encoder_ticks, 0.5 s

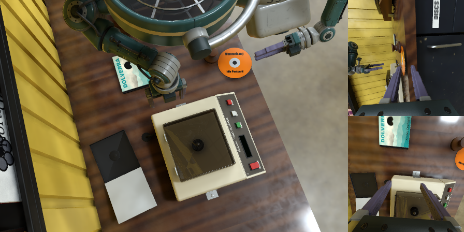R joints -21 71 -2 136 61 -87 43, 192 -291 142, 0 0 -100, 0 100 0, 80. L joints -8 36 -48 60 137 -65 -57, 95 75 13, -3 -97 -25, -2 25 -97, 26. Torso joints 715. Camera 481 -359 1034, -25 8 -96, 31 95 0
1811,2856,2030,3595,2741,1053,2541,80,1955,2458,1506,2731,3606,1305,1397,26,715

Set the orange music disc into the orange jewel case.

1811,2855,2029,3595,2741,1053,2540,80,1980,2392,1501,2649,3592,1281,1357,26,715
